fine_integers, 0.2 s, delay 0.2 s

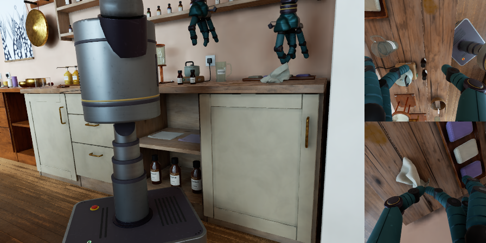R 909 49 1031, 8 15 -99, 95 30 12, 0, tips 0 -15 233, 37 124 232, 0 11 234, -37 139 227. L 527 382 1169, 0 0 -100, -75 -66 0, 104, tips 0 68 232, 37 -160 210, 0 -65 234, -37 -164 207. Camera -14 -1203 992, 24 95 -20, 97 -25 -5
90924,4853,103083,-18262,-25077,-2622,0,0,-1542,23265,3685,12449,23230,0,1068,23438,-3685,13860,22654,52713,38216,116883,-28577,12979,-60,10437,0,6781,23232,3685,-16045,21004,0,-6485,23438,-3685,-16381,20676

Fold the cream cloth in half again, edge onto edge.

87707,5436,108095,-14499,-26665,-1712,55,0,1528,21683,3685,12428,23238,0,-3288,20987,-3685,14270,22422,53232,38527,116720,-30043,9032,-66,10454,0,6738,23231,3685,-16549,20516,0,-6509,23441,-3685,-16338,20672
